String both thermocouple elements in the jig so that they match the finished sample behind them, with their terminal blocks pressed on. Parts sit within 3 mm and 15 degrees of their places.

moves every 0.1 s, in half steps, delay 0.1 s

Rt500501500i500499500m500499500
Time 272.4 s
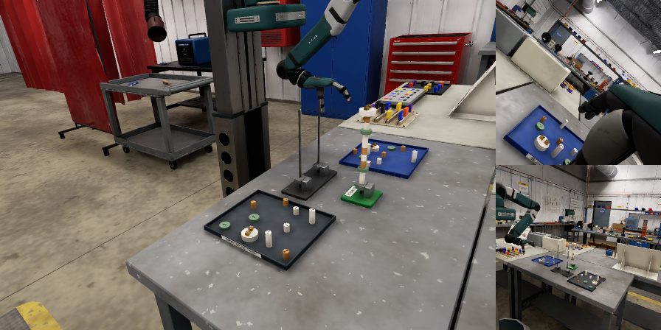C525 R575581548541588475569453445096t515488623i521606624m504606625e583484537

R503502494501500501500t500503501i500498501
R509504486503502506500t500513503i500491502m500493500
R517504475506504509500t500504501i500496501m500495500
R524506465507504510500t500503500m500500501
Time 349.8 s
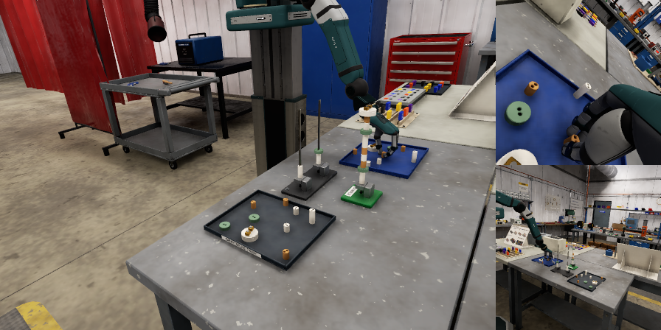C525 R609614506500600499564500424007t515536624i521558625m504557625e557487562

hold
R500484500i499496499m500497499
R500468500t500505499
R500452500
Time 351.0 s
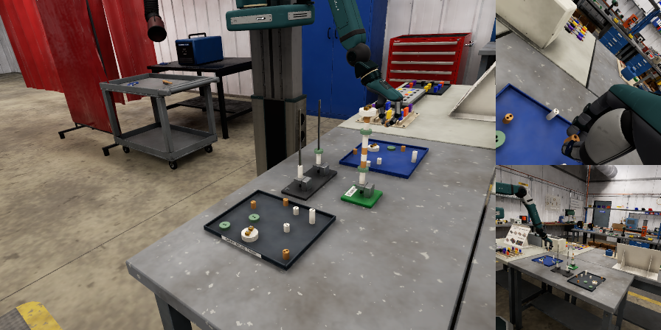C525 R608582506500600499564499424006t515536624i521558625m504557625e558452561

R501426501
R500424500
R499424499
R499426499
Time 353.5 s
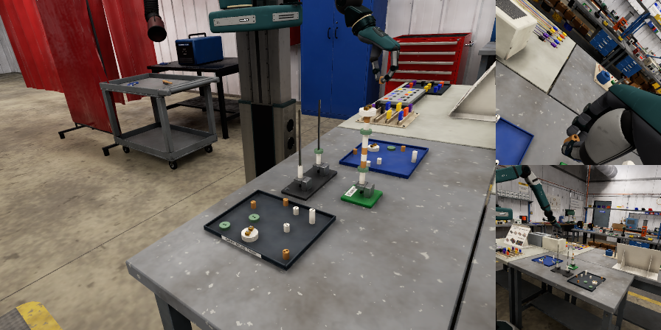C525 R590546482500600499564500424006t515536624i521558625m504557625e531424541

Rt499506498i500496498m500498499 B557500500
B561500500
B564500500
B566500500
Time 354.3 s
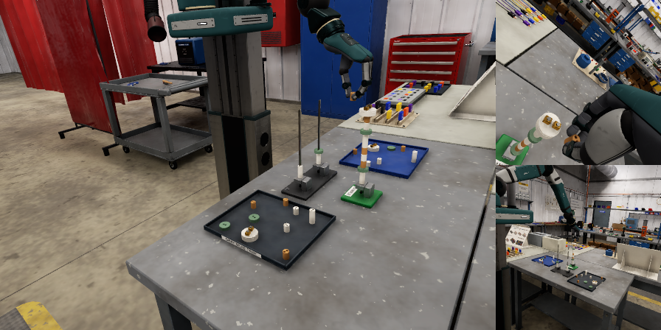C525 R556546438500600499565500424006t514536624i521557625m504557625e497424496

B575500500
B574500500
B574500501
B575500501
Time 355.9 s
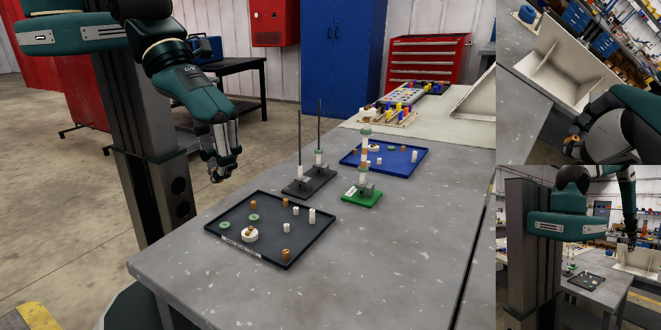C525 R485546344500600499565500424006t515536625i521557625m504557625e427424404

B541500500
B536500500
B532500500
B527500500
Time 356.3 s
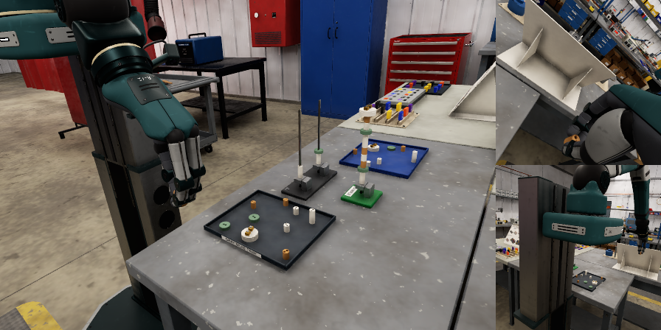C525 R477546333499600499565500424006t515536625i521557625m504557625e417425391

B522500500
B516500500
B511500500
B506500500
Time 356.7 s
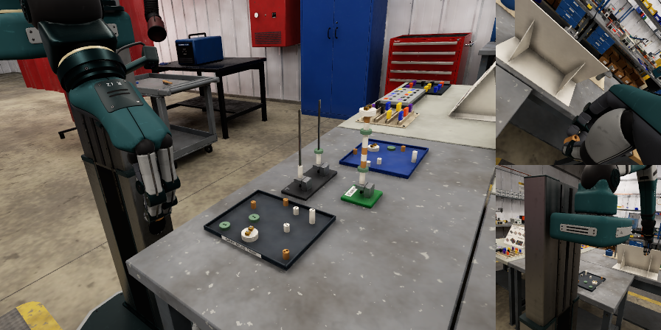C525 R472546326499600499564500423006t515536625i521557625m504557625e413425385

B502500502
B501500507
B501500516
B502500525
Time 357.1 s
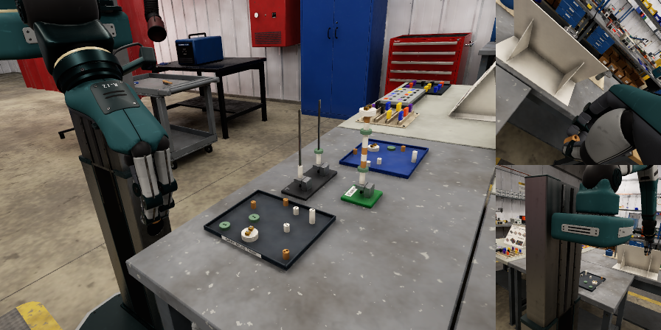C525 R474546327499600498565500424006t515536625i521557625m504557625e414426385

R473500481 B502500533
R472498483 B503500540
B504500548
R472496486 B504500555
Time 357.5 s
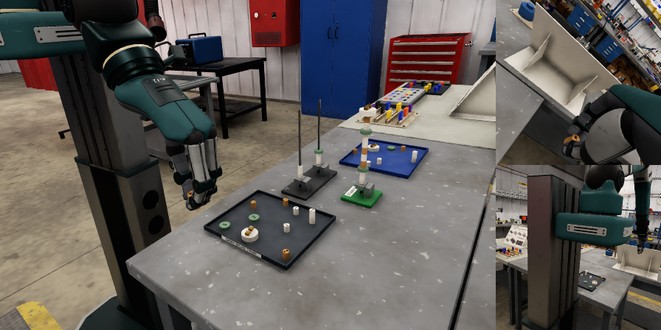C525 R487547337499600498573500432006t515536625i521557625m504557625e420424389

B505500561
B505500566
B506500571
B506500575
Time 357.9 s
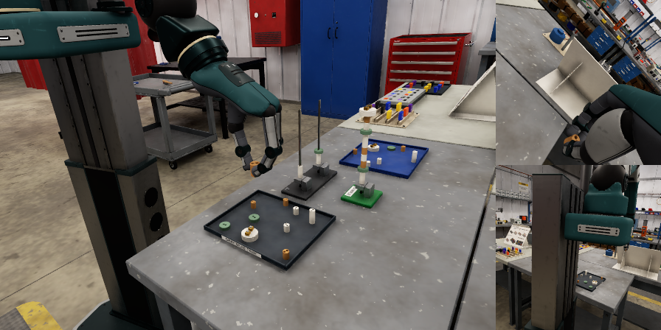C525 R505546358499600499585500447006t515536625i521557625m504557625e430421399

R480498483 B506500578
Rt502506498i500497499m501497499 B507500582
B507501584
R477494486501498499500 B507501585
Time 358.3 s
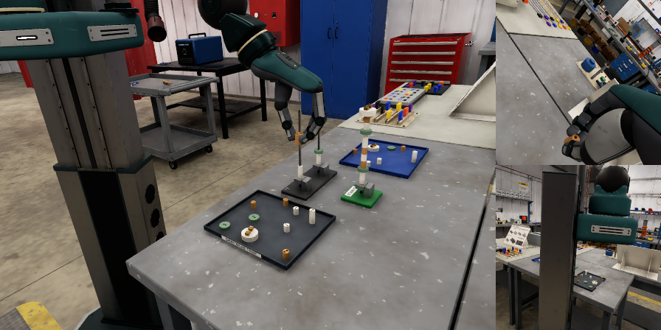C525 R523547388499600499595500468006t516536624i521557625m504557625e438419412

R480494489 B507501585
B507501583
B506501582
B506501579
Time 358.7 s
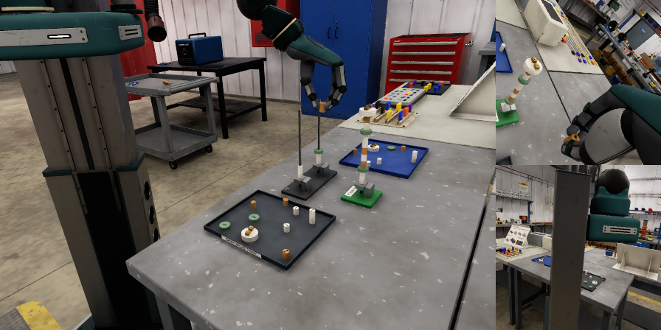C525 R537542425505600498600495493006t516536624i521557625m505556625e443416427

R452534483 B506501575
B506501569
B505501564
B504501559
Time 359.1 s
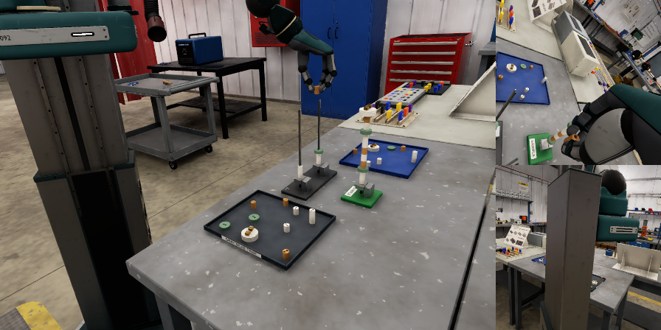C525 R539542459505600499599495515006t516536624i521557625m505556625e446416440

R451532476 B504501552
B504501545
B503501537
R455532468 B502501530
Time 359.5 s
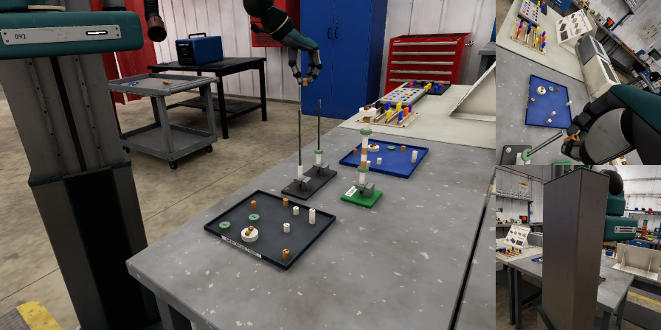C525 R536542482505600500595495530006t516536624i521557625m505556625e446416449

R455532468 B501501522
B501501514
R456532464
hold
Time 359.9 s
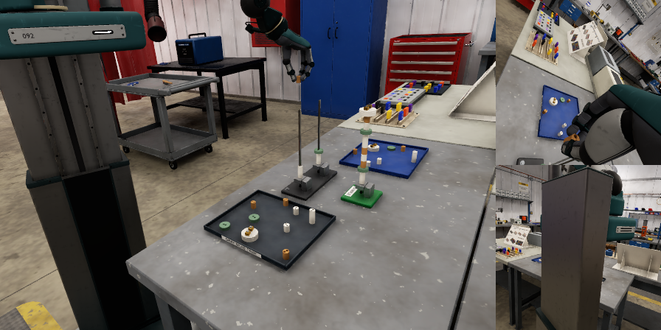C525 R533542491505600500593495536006t516536624i521557625m505556625e446416452

R458532466t499506498
hold
hold
hold
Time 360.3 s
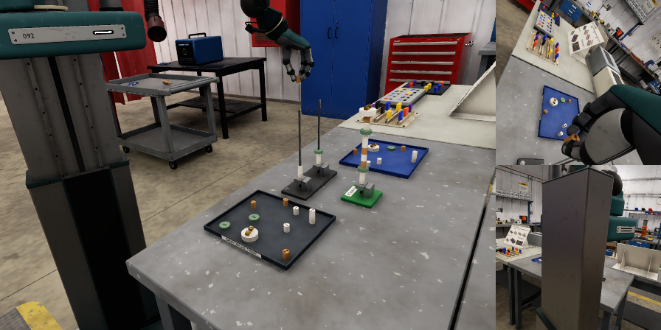C525 R533542491505600500593495535006t515536624i521557625m505556625e446416452

R472526460500502508500 B500500500
R483528452500504508500
R492534443498504510500
R498538435497506511500
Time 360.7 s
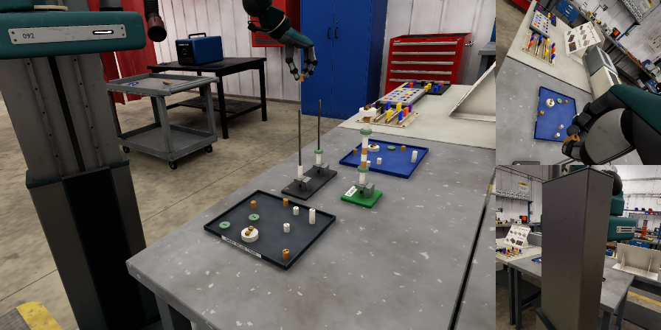C525 R537541489507600501594493533006t515536624i521557625m505556625e447417451

R501542429498508513500
R501546429500508511500
R484560438500506511500
R467574449
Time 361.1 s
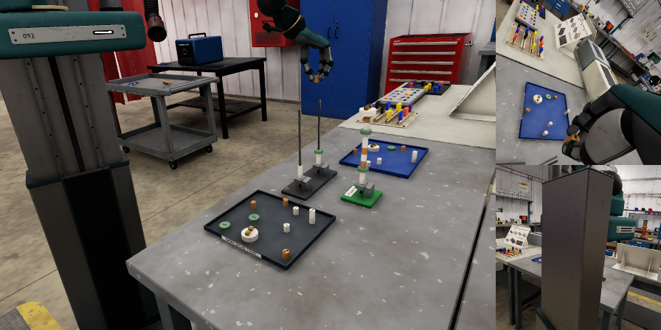C525 R548542482507600501596492527006t515536624i521557625m505556625e452422448

R454576456498500513500
R448568461
hold
R442548461
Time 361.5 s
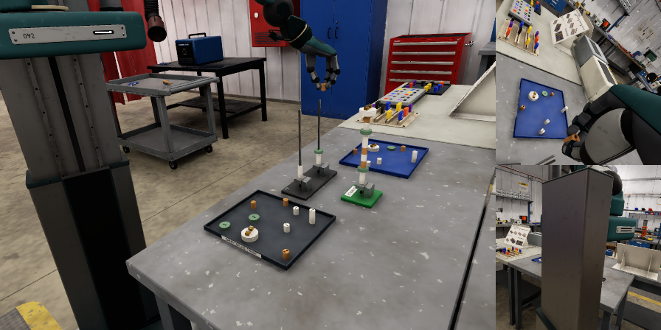C525 R550548481508600502596492526006t515536624i521557625m505556625e454427448

hold
R442546461498500516500
hold
hold
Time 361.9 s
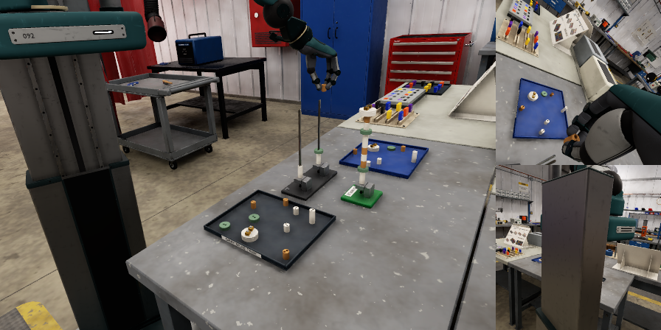C525 R550548481508600502596491525006t515536624i521557625m505556625e454427448

R448536464498498513500
hold
hold
hold
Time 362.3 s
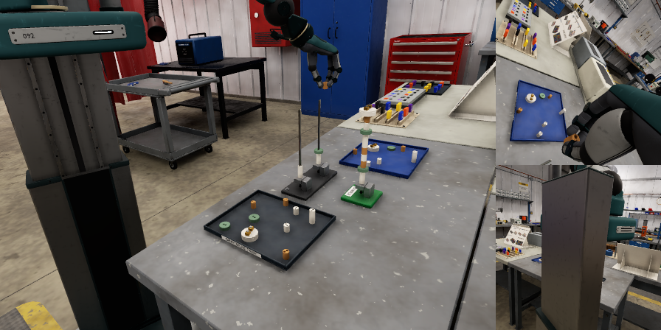C525 R551546482510600502596490525006t515536624i521557625m505556625e454426448

hold
hold
Rt501506498m500497498
hold
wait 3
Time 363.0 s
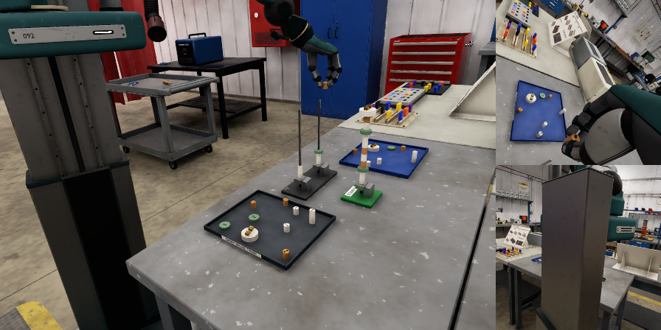C525 R551546482510600502596490525006t516536624i521557625m504556625e454426448

R441540460e532566510
R441524460e532550510
R440508461e531536512
R437502461e530530510
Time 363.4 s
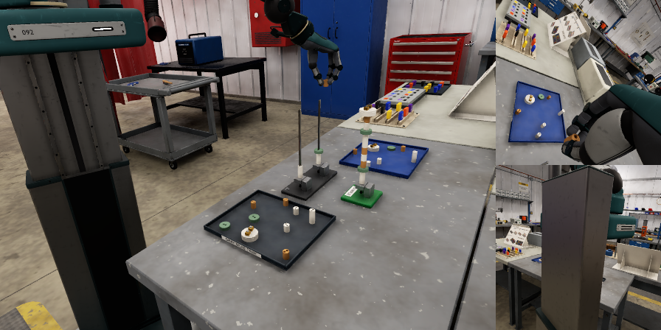C525 R551542482510599502596490525006t516536624i521557625m504556625e454421448

R437502461e530530510
R438510460e534536512
R435528460e538548513
R434546458
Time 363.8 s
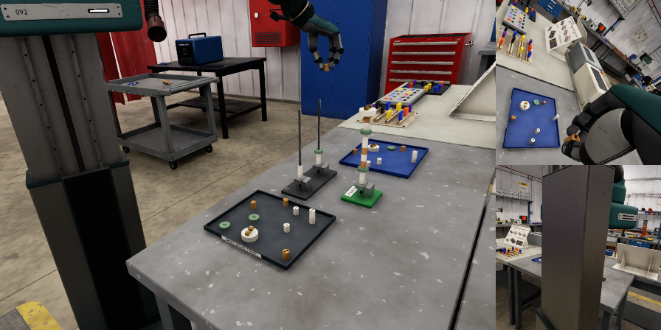C525 R552532482511599502596489525006t516536624i521557625m504556625e454412448

hold
hold
hold
hold
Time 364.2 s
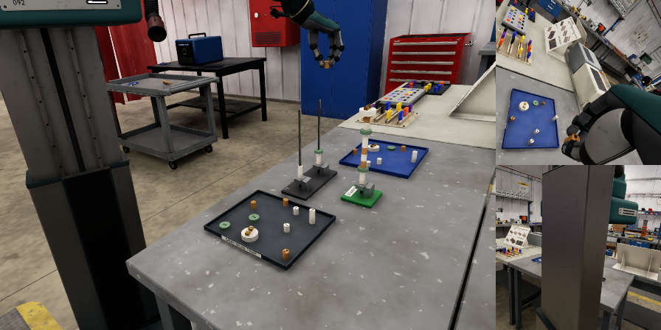C525 R552532482510599502596489525006t516536624i521557625m504556625e454412448

B500500499
B500500494
B499500486
B498500477
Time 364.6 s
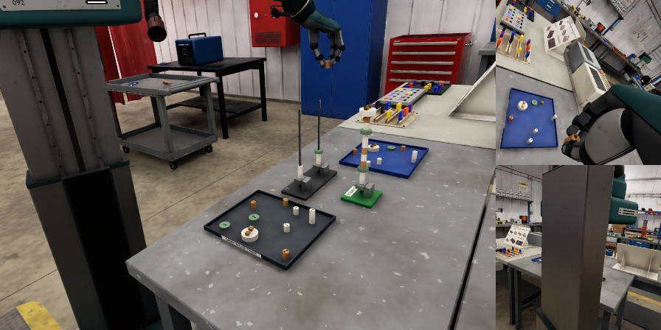C525 R553532479511599502597489524006t516536624i521557625m504556625e454412446

B498500469
R432554460 B497500462
B497500454
R430554463500500517500 B496500448
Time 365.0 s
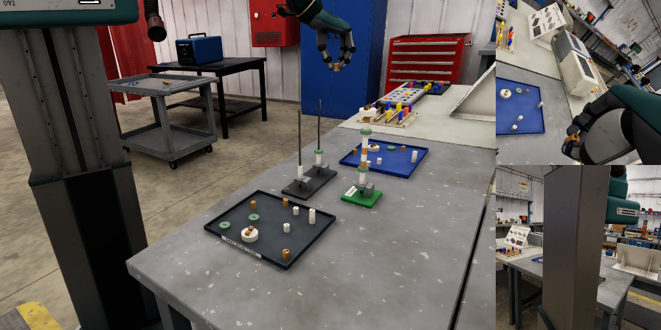C525 R555532459511599501599489513006t516536624i521557625m504556625e453412438

B496500441
B495500436
R427552474 B495500431
B495500427
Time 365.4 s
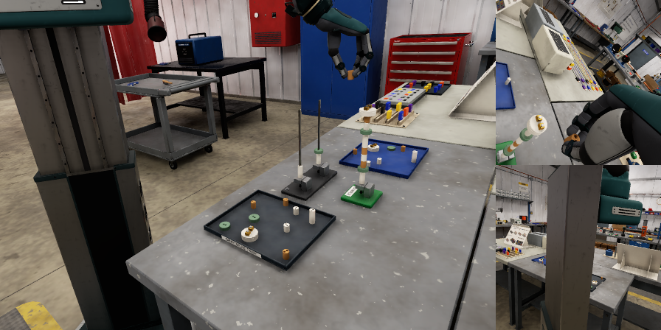C525 R554532426511599499599489493006t516536624i521557625m504556625e450412425

B495501422
B494501419
R422552489 B494501419
Rt499505498m500498499 B495500418
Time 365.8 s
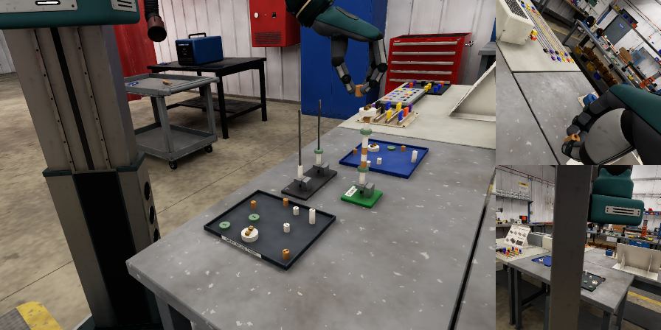C525 R544532385510599496595489469005t516536624i521557625m504556625e443412409

B495500418
B495500418
B495500418
B495500421
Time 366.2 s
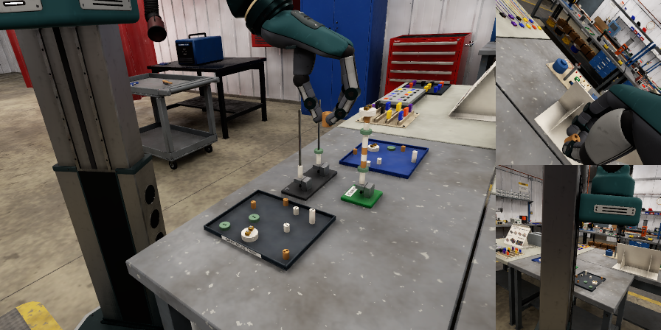C525 R517535352505600496584493447006t515536624i521557625m504556625e433414394

B495500425
B495500430
B495500433
B495500438
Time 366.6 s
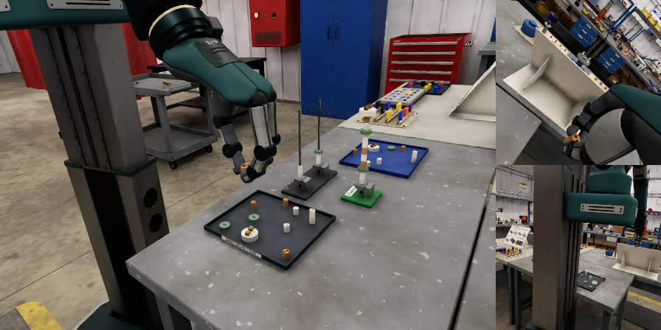C525 R493539326502600497571497430006t515536624i521557625m504556625e422419382

B496500444
B496500452
R480508472 B497500459
B498500466
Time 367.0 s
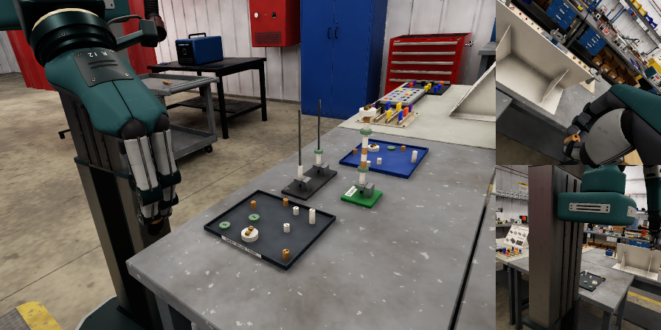C525 R474538311501600497559497420006t515536624i521557625m504556625e412422376

Rt501505499 B498500474
B498500483
R479504476 B499500491
hold
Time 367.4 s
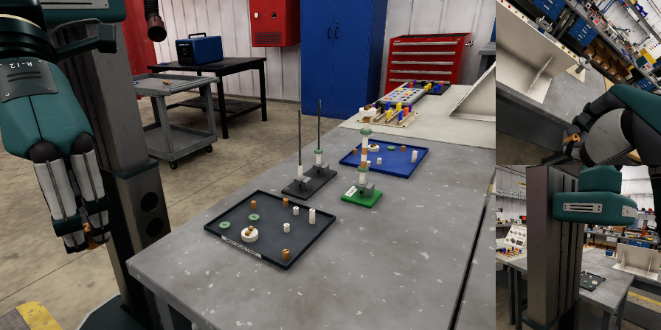C525 R466538306501600497555497416006t516536624i521557625m504556625e409424374

hold
hold
hold
B499500500
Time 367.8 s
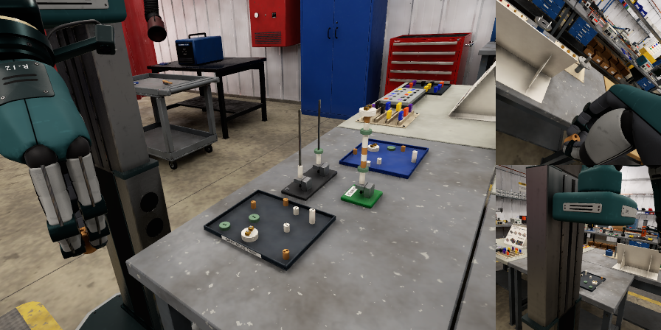C525 R466538305501600497555497416006t516536624i521557625m504556625e409424374

B494500500
B483500500
B470500500
B459500500
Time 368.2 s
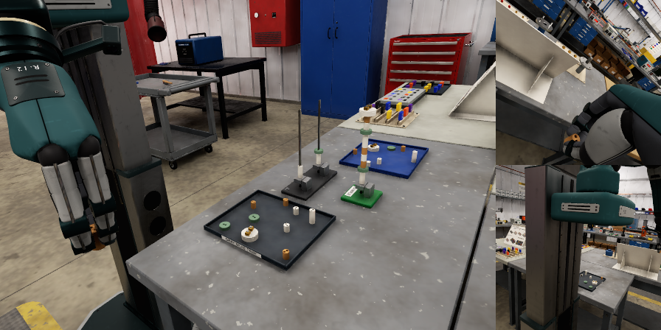C525 R469539309502600497555497416006t516536624i521557625m504556625e413424380

B450500500
B443500500
B438500500
B436500500
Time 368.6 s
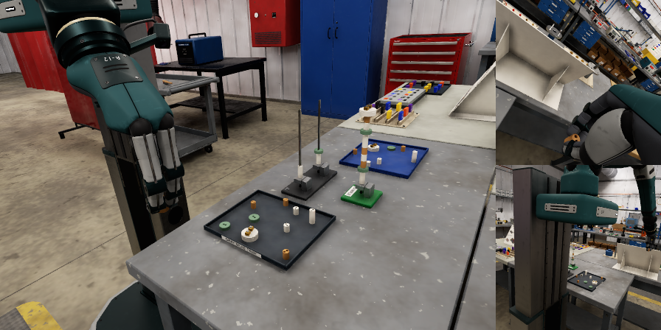C525 R481539326503600498555497417006t516536624i521557625m504556625e428422399

B435500500
B438500500
B445500500
B453500500
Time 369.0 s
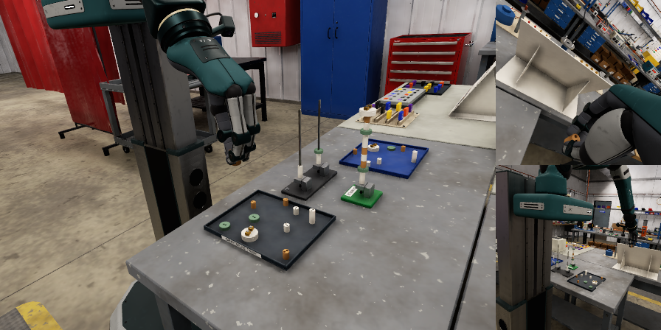C525 R498539348502600497555497417006t516536624i521557625m504556625e444422420

B463500500
B475500500
B487500500
B496500504
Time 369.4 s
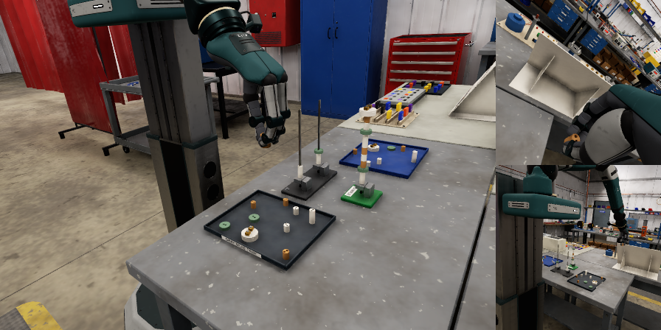C525 R505538358502600497555496417006t516536624i521557625m504556625e451422429

B500500515
B501500529
R506500506 B501500544
B500500555
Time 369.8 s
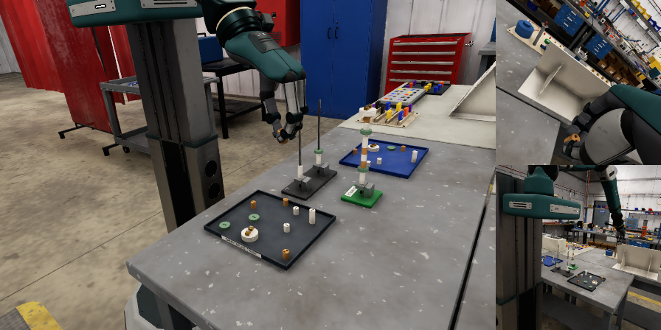C525 R517539365503600498562497422006t516536624i521557625m504556625e457422432

R501500501 B500500564
R500498500500500500500 B500500570
B500500573
B500500572
